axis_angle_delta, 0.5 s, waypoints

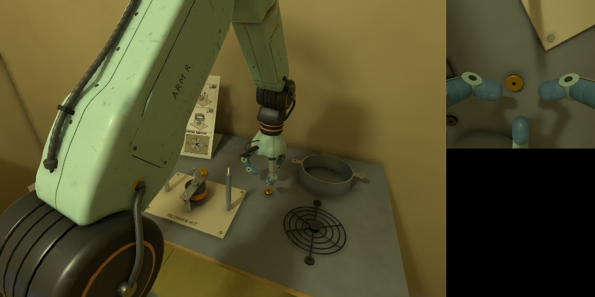R 468 -71 68, -1 1 -100, 86 51 -1, 39, tips 0 -28 133, 24 14 132, -24 14 133. Base. Camera -113 -190 526, 78 34 -53, 39 -92 0

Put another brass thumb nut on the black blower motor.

position: 0.5 -1.7 -4.3; rotation: -0.16 -0.21 -0.96 2.9; gripper: 3.9; thumb: 0.0 0.0 0.0; index: 0.0 0.0 0.0; middle: 0.1 0.0 0.0
base: 0.0 0.0 0.0
